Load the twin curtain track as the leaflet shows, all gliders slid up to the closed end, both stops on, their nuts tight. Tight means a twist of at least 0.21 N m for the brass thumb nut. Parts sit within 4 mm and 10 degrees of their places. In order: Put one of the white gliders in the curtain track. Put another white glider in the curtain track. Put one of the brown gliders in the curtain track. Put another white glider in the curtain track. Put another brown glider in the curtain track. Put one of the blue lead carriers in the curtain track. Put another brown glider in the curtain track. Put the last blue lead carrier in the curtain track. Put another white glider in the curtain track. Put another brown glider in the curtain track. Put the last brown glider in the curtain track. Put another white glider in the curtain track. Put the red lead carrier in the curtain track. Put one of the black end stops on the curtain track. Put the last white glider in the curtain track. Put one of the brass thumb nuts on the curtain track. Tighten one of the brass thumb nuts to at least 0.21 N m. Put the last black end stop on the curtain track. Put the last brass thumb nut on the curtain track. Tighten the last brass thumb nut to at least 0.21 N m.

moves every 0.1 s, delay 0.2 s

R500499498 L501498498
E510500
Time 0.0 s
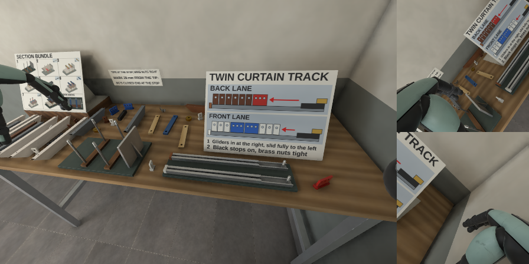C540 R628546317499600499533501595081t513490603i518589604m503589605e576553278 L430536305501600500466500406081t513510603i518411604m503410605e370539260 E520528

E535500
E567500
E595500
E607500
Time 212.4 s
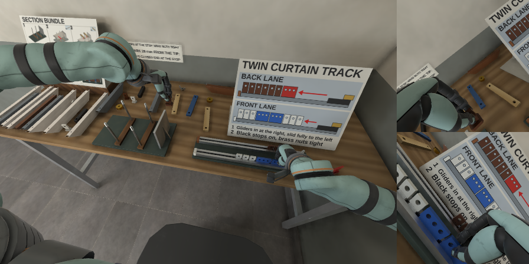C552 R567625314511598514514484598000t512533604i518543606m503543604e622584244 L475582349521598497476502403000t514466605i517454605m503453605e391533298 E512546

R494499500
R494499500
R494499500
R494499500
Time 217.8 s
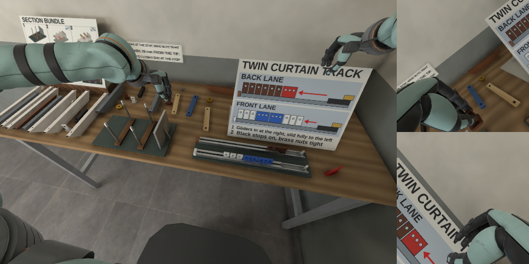C552 R591560354502598519511481598020t513523605i518556606m503555605e619557266 L475582349521598497476502403000t512467604i517454605m503454605e391533298 E512546

hold
hold
B502493500
B504479500
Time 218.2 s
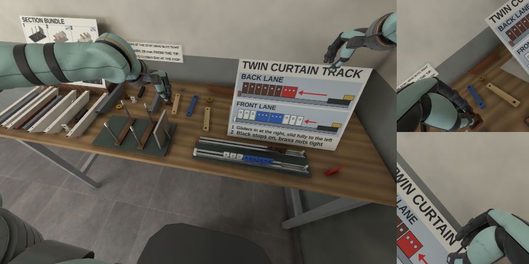C552 R592559355501598520511480597020t513523605i518556606m503555605e619556266 L475582349521598497476502403000t512467605i517454605m503453605e391533298 E512546

B507466500
R510501498 B508462500
B506468500
B503482499
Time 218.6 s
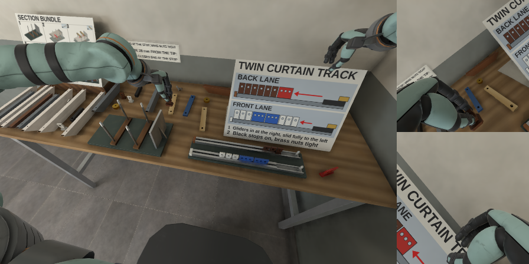C552 R593558355502598520511480597020t513523605i518556606m503555605e623557265 L476582349522597497476502403000t512467605i517454605m503453605e395533298 E512546

hold
hold
hold
hold
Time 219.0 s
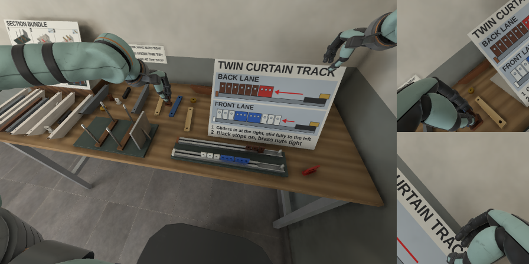C552 R590559355501598520511480597020t513523605i518556606m503555605e616556267 L473582349521598497476502403000t512467605i517454605m503453605e387533297 E511546

hold
hold
hold
hold
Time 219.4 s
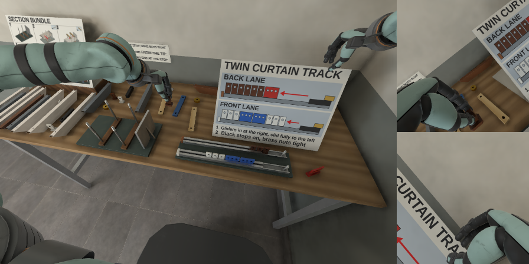C552 R592559355501598520511480597020t513523605i518556606m503555605e619556266 L475582349521598497476502403000t512467605i517454605m503453605e391533298 E512546

hold
L508502497
L522505494499501500500
L534509492498501500500
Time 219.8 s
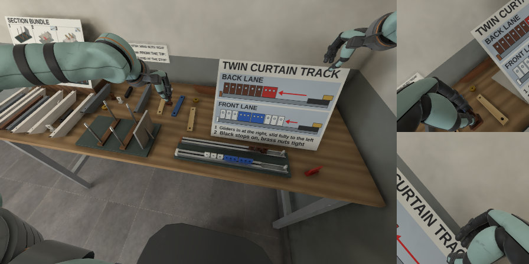C552 R592559355502598520511480597020t513523605i518556606m503555605e619556266 L475582349521598497476502403000t512467605i517454605m503453605e391533298 E512546

L543512490498501500500
L546512489498501500500t503490497
L545512489498501500500
L544512488498501500500
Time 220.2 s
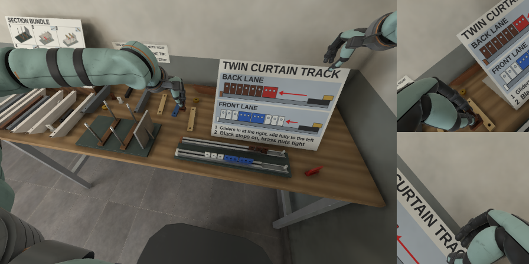C552 R592559355502598520511480597020t513523605i518556606m503555605e619556266 L489586346521598494474500403000t512467605i517454605m503453605e400536307 E512546

L545512488498501500500
L546512488498501500500
L546512489499501500500
L545513489499501500500
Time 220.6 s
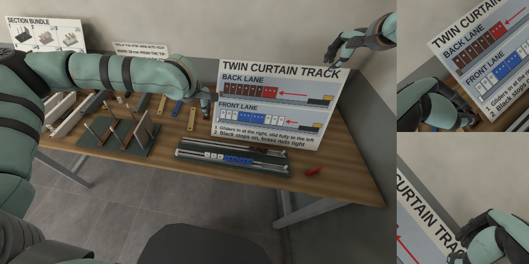C552 R592559355502598520511480597020t513523605i518556606m503555605e619556266 L511593340520597489473495404000t513466605i517454605m503453605e424541318 E512546

L545513489498501499500
L545512489498501499500
L545512489498501499500
L545512489498501499500
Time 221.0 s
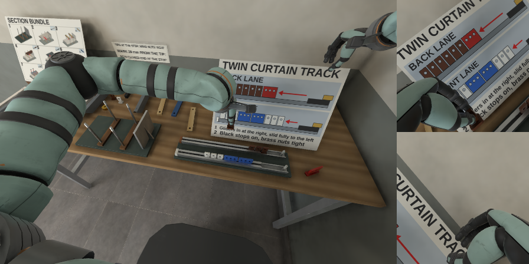C552 R592559355502598520511480597020t513523605i518556606m503555605e619556266 L531600335519597486471492405000t513466605i517454605m503453605e444546321 E512546

L544512489498501500500
L545512489499501500500t501491497
L544512489499501499500
L536512490499501499500
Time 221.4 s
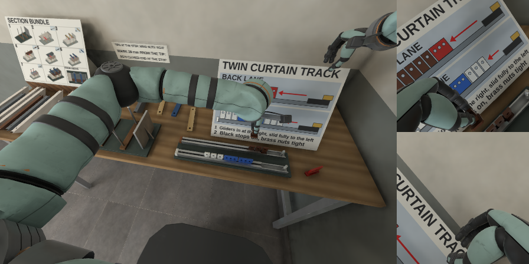C552 R592559355502598520511480597020t513523605i518556606m503555605e619556266 L552606331518597482470488405000t513466605i517454605m503453605e464551318 E512546

L527513493499501499500
L516515496e518510491
L506517499
L501517501
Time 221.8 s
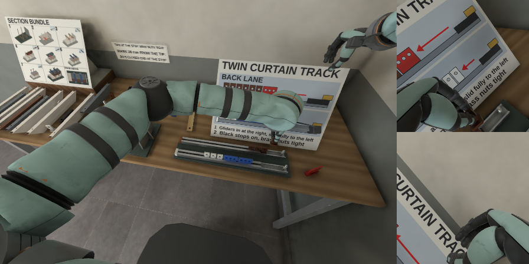C552 R592559355501598520511480597020t513523605i518556606m503555605e618556266 L567612327518596479469486406000t513466605i517454605m503453605e477556312 E512546

L500517499
L500514499
L500509499
L500504499
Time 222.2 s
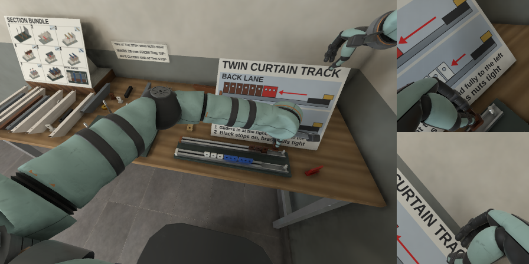C552 R592559355501598520511480597020t513523605i518556606m503555605e618556266 L568619326518596480468486406000t513466605i517454605m503453605e478559311 E512546

L499500499
hold
hold
hold
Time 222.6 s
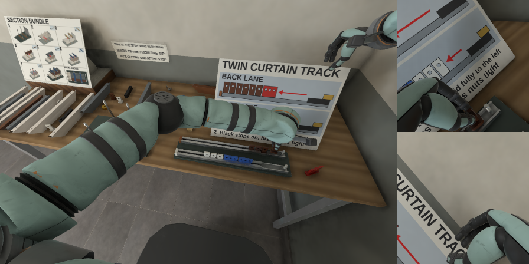C552 R592559355501598520511480597020t513523605i518556606m503555605e618556266 L569622326518596480468486406000t513466605i517454605m503453605e479561310 E512546

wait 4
L499498499500498501500
L500500498501493502500
L500501498500493503500
L500501499497497502500
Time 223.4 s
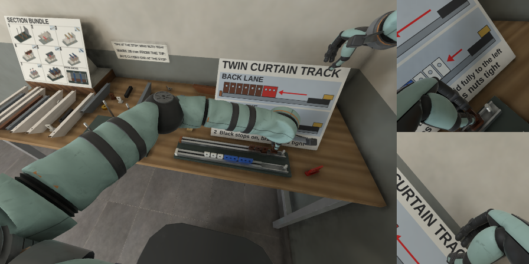C552 R592559355501598520511480597020t513523605i518556606m503555605e618556266 L569622326518596481471486405000t513466605i517454605m503453605e481561309 E512546

L499501500497499501500
L498502500
L499501500
L499500500
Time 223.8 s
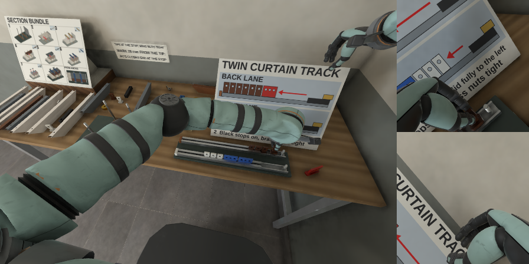C552 R592559355501598520511480597020t513523605i518556606m503555605e618556266 L569623327516596479477483404000t513466605i517454605m503453605e482561308 E512546

L499499501
hold
L499499500502500499500
L499499498504500499500
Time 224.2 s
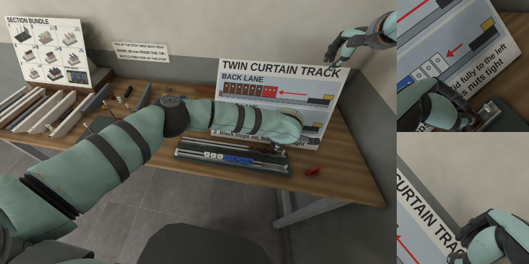C552 R592559355501598520511480597020t513523605i518556606m503555605e618556266 L569624327516596479477483404000t513466605i517454605m503453605e483562308 E512546

L498500497507500499500t501490496m501501500
L498501496509500498500
L498501496509500498500
L498501495509500498500
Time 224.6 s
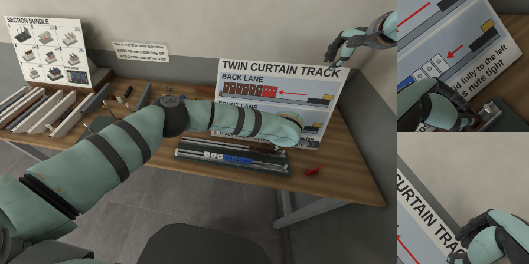C552 R592559355501598520511480597020t513523605i518556606m503555605e618556266 L569625327517597485476489403000t513466605i517454605m503453605e482562308 E512546

L498500495507500499500e501498499
hold
hold
hold
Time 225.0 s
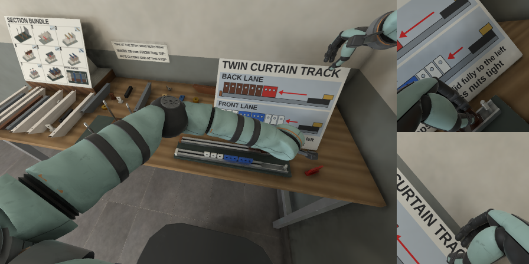C552 R592559355501598520511480597020t513523605i518556606m503555605e618556266 L569626326520598497476502403000t513466604i517454605m504453605e482562309 E512546

hold
hold
hold
L497499500
L495499500
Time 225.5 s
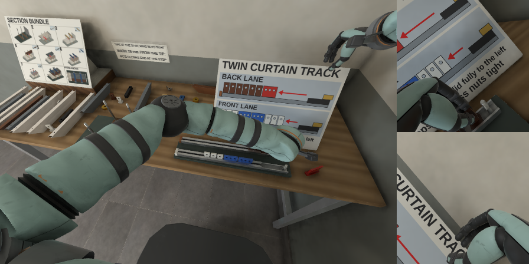C552 R592559355501598520511480597020t513523605i518556606m503555605e618556266 L569626326520598497476502403000t513466604i517454605m504453605e482562308 E512546

L494499500
L493499500
L492499500
L493499500
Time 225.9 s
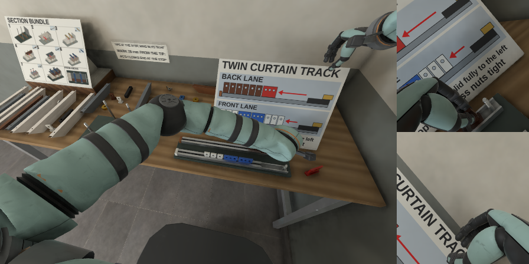C552 R592559355501598520511480597020t513523605i518556606m503555605e618556266 L567626326520598497476502403000t513466604i517454605m504453606e480561310 E512546

L493499500
L493498500
L493499500t501492497m500503498
L493499500
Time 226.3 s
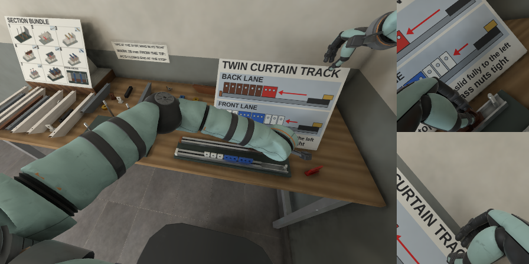C552 R592559355501598520511480597020t513523605i518556606m503555605e618556266 L564626327520598497476502403000t513466604i517454605m504453606e478561311 E512546

L493499501
L493498500
L493498500
L493498500
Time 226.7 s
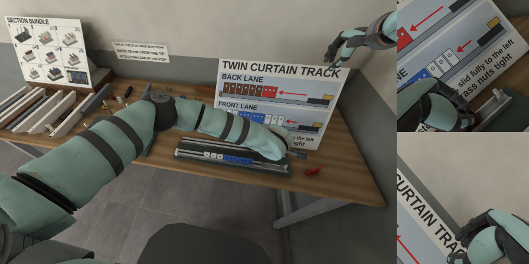C552 R592559355501598520511480597020t513523605i518556606m503555605e618556266 L562626327520598497476502403000t513466604i517454605m504453605e476561312 E512546

L494498500
L496498500
hold
hold
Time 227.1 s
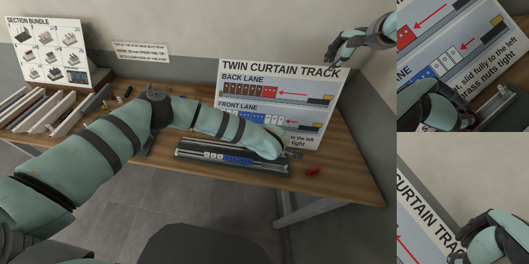C552 R592559355501598520511480597020t513523605i518556606m503555605e618556266 L560626327520598497476502403000t513466604i517454605m504453605e474561313 E512546

Lt501494498i500505498m500501500
Lt500498500i500501500
Lt500501500i500499500m500499500
Lt500501500i500499500m500499500
Lt500502500i500498500m500498500
L499499499t500502500i500497500m500497500
